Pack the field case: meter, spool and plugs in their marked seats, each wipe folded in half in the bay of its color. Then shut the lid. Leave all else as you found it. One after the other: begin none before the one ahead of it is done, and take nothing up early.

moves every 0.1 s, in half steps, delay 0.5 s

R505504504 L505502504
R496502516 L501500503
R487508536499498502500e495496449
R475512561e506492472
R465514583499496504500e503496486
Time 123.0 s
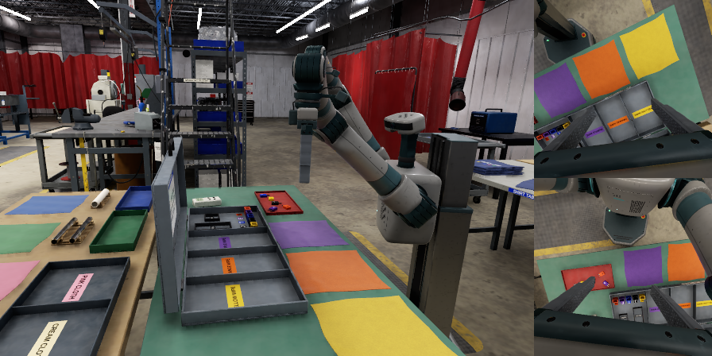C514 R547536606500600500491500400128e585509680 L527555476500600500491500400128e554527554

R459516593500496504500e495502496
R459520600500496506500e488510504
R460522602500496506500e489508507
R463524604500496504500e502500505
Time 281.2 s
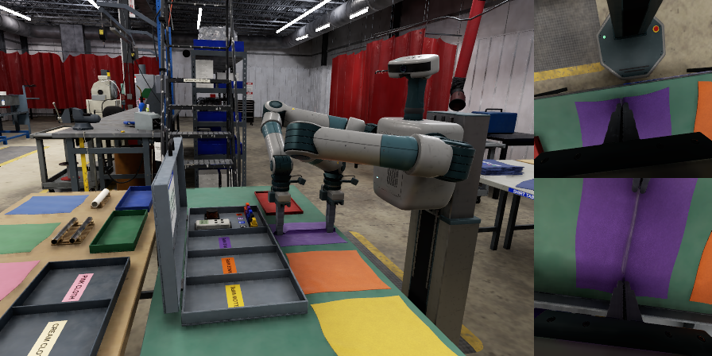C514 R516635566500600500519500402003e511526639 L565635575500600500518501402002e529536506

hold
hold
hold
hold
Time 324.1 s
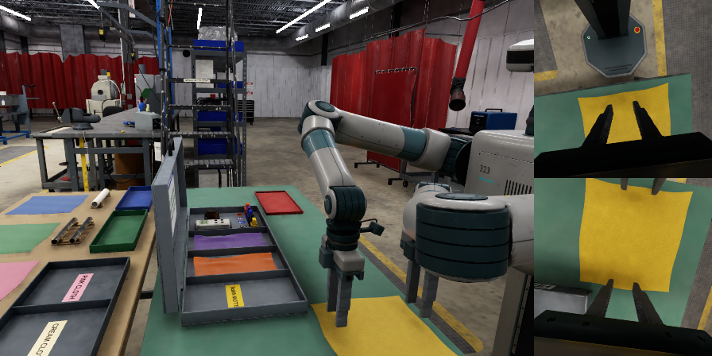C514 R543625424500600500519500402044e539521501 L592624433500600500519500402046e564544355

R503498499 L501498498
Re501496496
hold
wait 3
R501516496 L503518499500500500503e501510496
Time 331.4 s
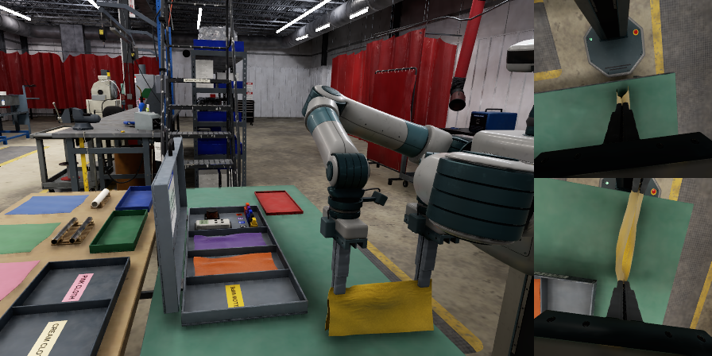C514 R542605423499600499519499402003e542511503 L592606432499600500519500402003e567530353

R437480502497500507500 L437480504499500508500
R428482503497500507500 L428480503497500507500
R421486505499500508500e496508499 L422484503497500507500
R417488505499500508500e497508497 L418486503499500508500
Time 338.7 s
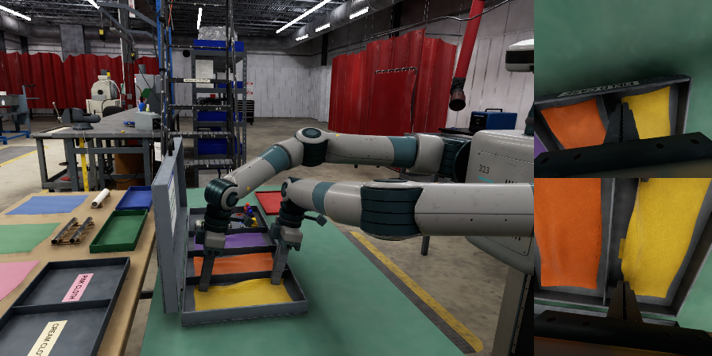C514 R461632463480598496519500402003e536542519 L509632472480598496518500402003e558550399

hold
hold
hold
L503498499
hold
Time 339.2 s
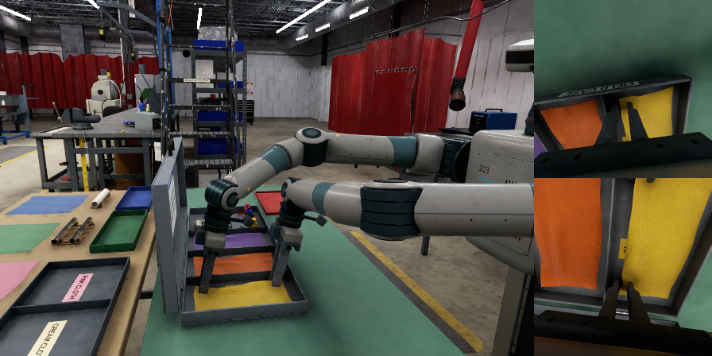C514 R460632463480598496518500402020e536542519 L509632472480598496518500402020e558550399

R503498497 L503498497
R504498495
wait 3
R503484499500500500504 L504484500500500500504
R501470498 L504468500
R501450498 L504448500
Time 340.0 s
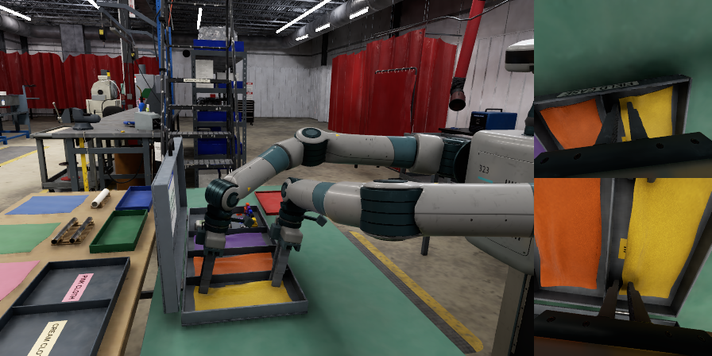C514 R461632463479598496519500402019e536542519 L509632472480598496518500402020e558550399

R503438499501500498506 L505436498500500500506
R507432498 L507430498501500498500
R511432498501500496507 L511430498501500496507
R518434496502498494500 L518432496
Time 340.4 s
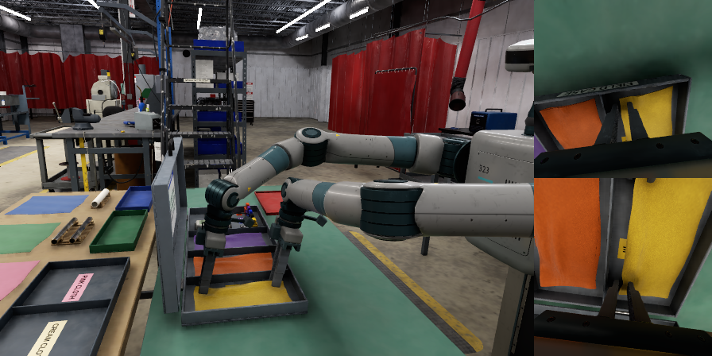C514 R461632462480598496519500402024e536542519 L509632472480598496518500402024e558550399

R524432494502498494505e503464491 L524434492502500494505
R527436491e505462493 L529440490
R529444492501500496500 L528446489501498496500
R526458493 L525458490
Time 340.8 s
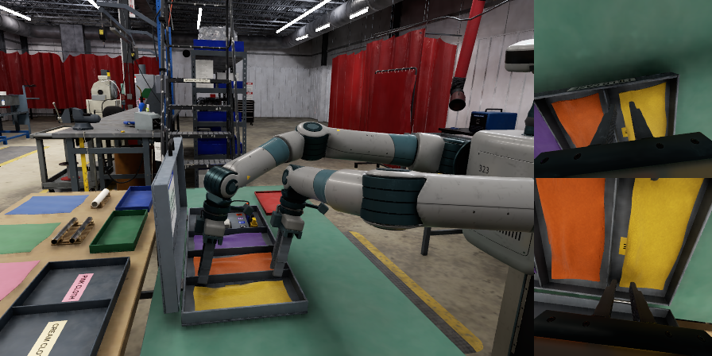C514 R460622462480598496519500402029e537536520 L510622472480598496518500402030e558544398

R521470495 L520470492501500496500
R514484497501500498500 L512482496
R507492498501500498506 L508492496501500498506
hold
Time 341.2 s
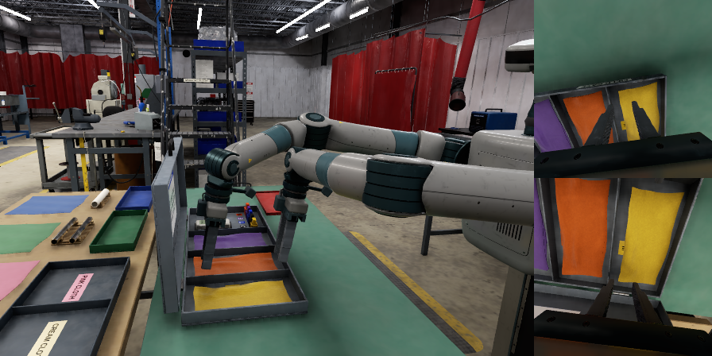C514 R464611461483598497519500402042e538529520 L513610471483598497518500402042e558537395

R503498499500500500496 L503498499500500500496
hold
L503498499
hold
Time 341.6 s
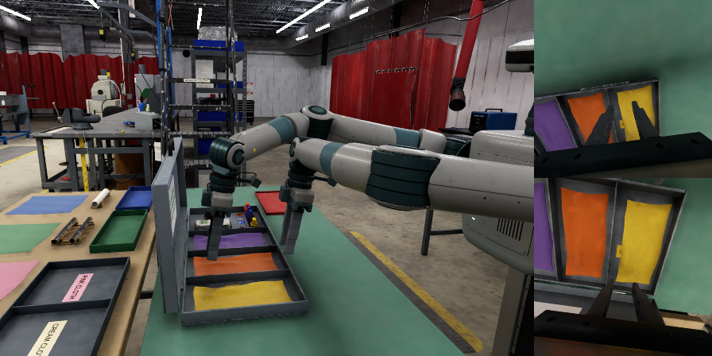C514 R467605460484599497519500402042e539525521 L516604470484599498518501402042e558534393

hold
R509482505497506501500 L516492487499500502503
R515468516496514505500 L530486477499502504507
R525446531493524508503 L550480463
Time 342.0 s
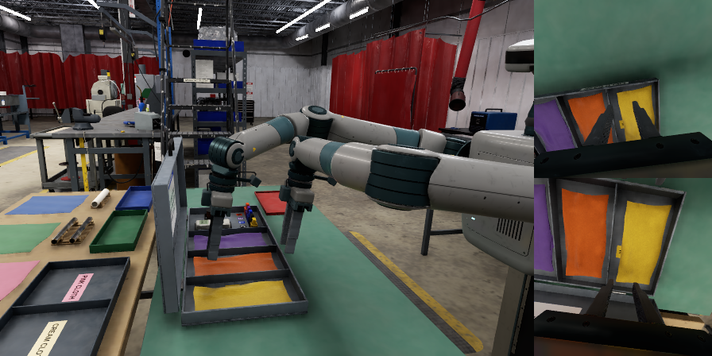C514 R467605460485599497519500402044e539525521 L516604470485599498518501402044e559534393

R534434540492532510497 L561476457498504506505
R532426546489536511500 L563476451498504506500
R526426546489536511500 L561478452498506506505
R515428546488536510500 L556484453499504504500
R507430545488534508500 L549488454499504504506
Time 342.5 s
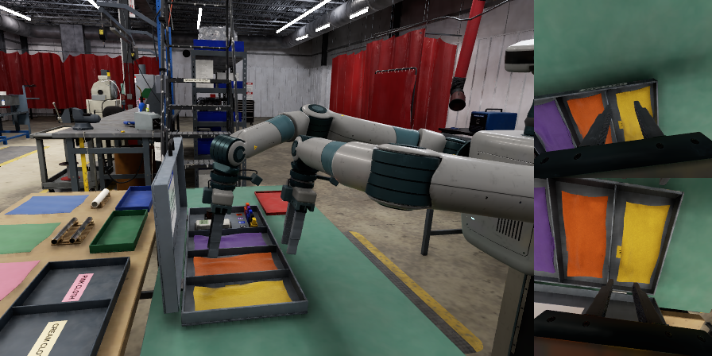C514 R468603462484599496516499401044e540523524 L518604468484599497518501402051e559533390

R498432544486534508500e525468541 L544492457499504504500
R495432543486534508496 L539496457499504504506
R492430544484534509500 L537500458499504504500
R491430546484534509500 L535500458499504504506
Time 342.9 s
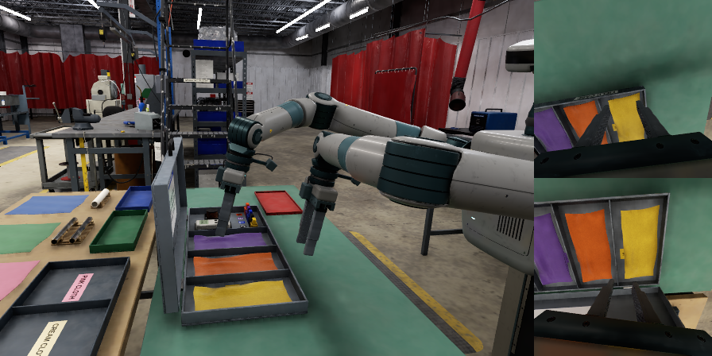C514 R473591469476597495496494400041e545514537 L529600461480598497516500401061e560529380

R490430545482534508500 L534500459499504504500
R490430545483534506500 L532502459499504502507
R491432548485534507500 L531504458501504503500
R488434549484534509497 L528504459500504504506
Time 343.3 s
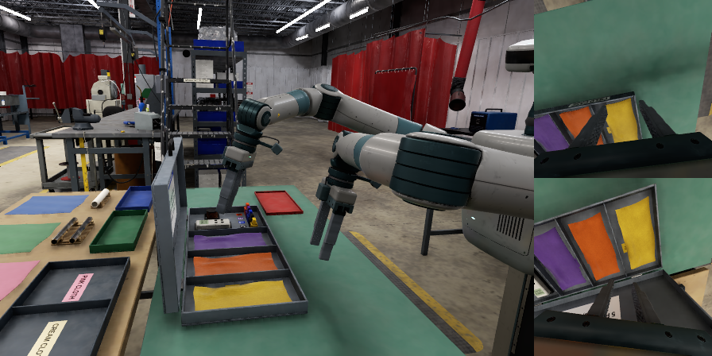C514 R473579477469595493475485404037e550508546 L536598453476597497513500401073e562526371

R488436549484534509500e526482529 L527504461499504504500
R488438549484534509500 L527504463499506504506
R489440552484534509500 L526504465499506504500
R489444552482534508497 L527504463499504504507
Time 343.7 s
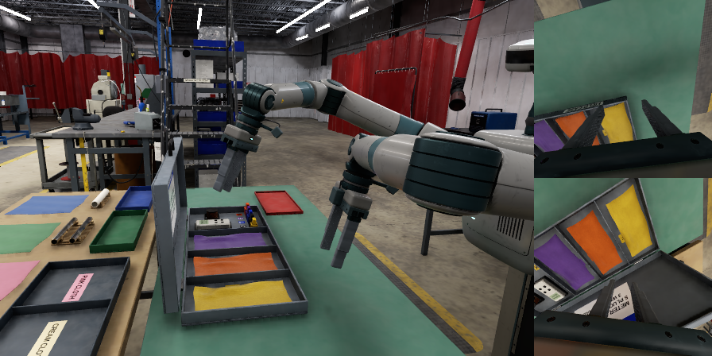C514 R471567486462592490457473414037e555504554 L542599446474596497510500401086e564526363

R484444549482534508507 L525504462499504504500
R473446550480534508500 L525506462500504504507
R455448545480532508500 L524506464500506504500
R435452542478532507500 L524504464500506506508
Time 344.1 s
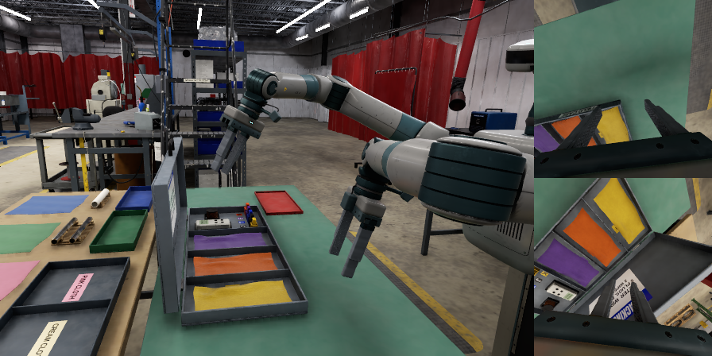C514 R468556495456589489442462428034e560501560 L546600439471596498508500400098e566526356

R413456538478530507500 L523504466500506506500
R397458536478530507503 L521504465500506506505
R394462531480528508500 L522504470
R403464526483526506494 L519504473499504504503
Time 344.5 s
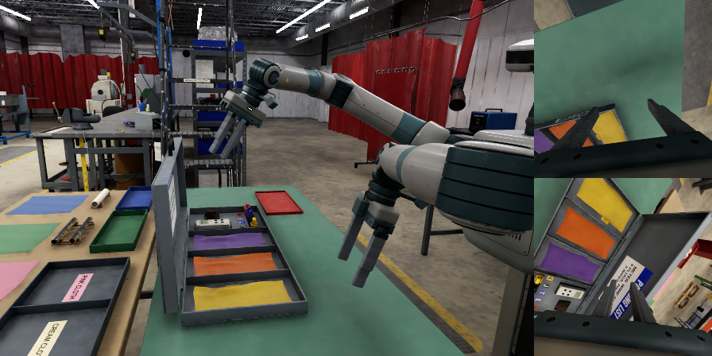C514 R465547504449586489431452446031e564500565 L550601433469595499505500400112e568527350

R423472518487520506500 L517504478499504504500
R445480511492516505500 L513504483
R470488506
R489494502499504504500
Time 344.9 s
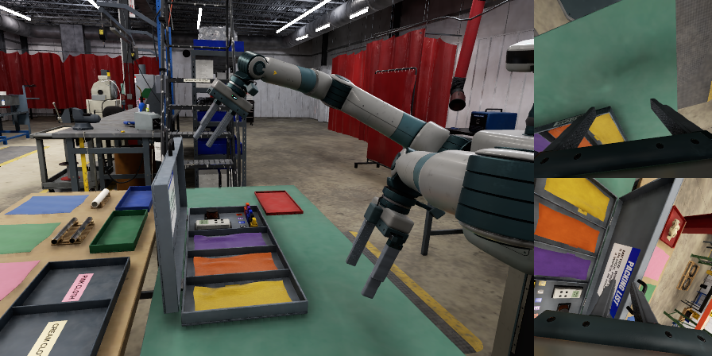C514 R451539512444582488424444467034e561501561 L554602427465594500501500400125e571528343

hold
hold
hold
L503498499
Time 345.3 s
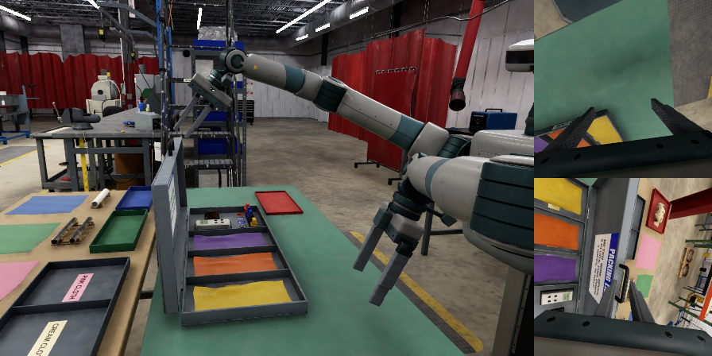C514 R435534516441580488422440483028e554503550 L556603423463593500498500400128e573529339

hold
R503498497
R500502500
R497510503500500500503
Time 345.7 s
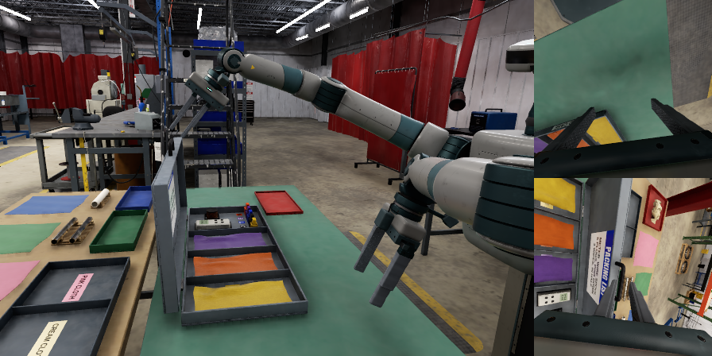C514 R433534517440579488422439485028e553503548 L557603422463593500498500400128e573529339

R490518505
R485526505500500500496
R482530502
R482530497
R482526496
R485524494
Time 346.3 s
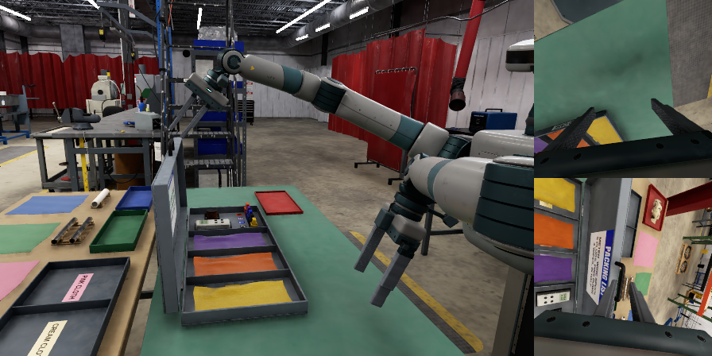C514 R433534517440579488423439485031e553504548 L557603422463593500498500400128e573529339

R489518496
R495512496
R499506497
hold
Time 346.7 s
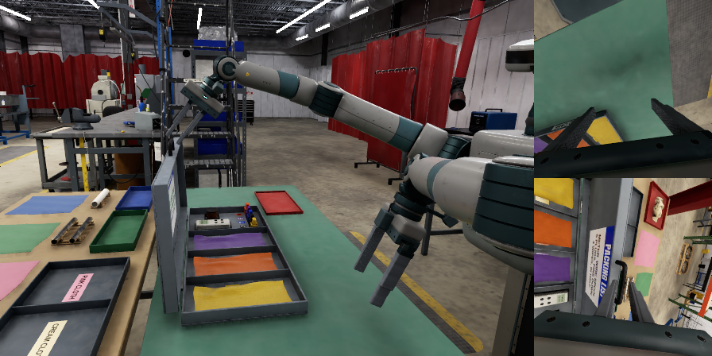C514 R429540518440579488422439485027e551507546 L557603422463593500498500400128e573529339

hold
hold
hold
hold
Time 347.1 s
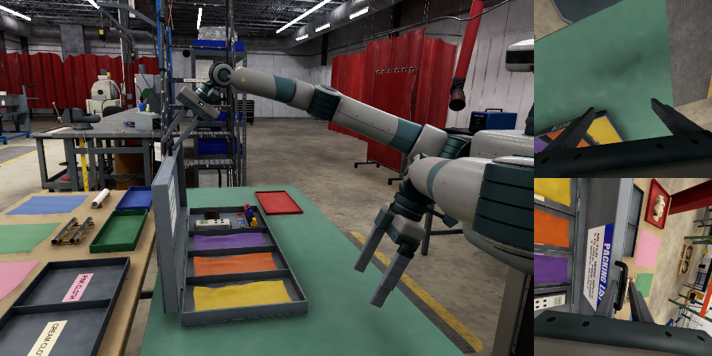C514 R426544517440579488422439485027e549509544 L557603422463593500498500400128e573529339

R505496498
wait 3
R505498498500500500497
hold
R505498498500500500497
hold
R504496500500500500497
hold
